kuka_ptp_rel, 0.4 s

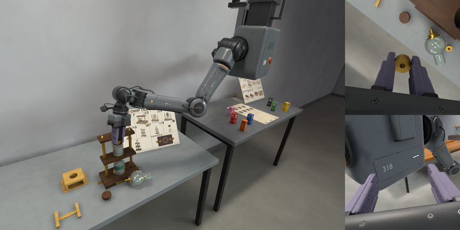R joints 53 71 -58 131 -30 78 -119, 227 -136 625, -71 70 10, 70 71 4, 81. L joints 4 33 50 79 18 -99 118, 252 794 301, -12 26 -96, 15 -95 -28, 26. Torso joints 548. Base. Camera -353 1162 757, 57 -70 -42, -76 -65 5

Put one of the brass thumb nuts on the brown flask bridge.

R: PTP_REL {A1 -0.07, A2 0.04, A3 0.17, A4 0.05, A5 0.20, A6 0.03, A7 0.29}
L: PTP_REL {A1 19.10, A2 7.80, A3 -7.70, A4 -20.64, A5 11.26, A6 -2.09, A7 26.94}
L: GRIP(0.0)
SET_torso({t1 -0.8})
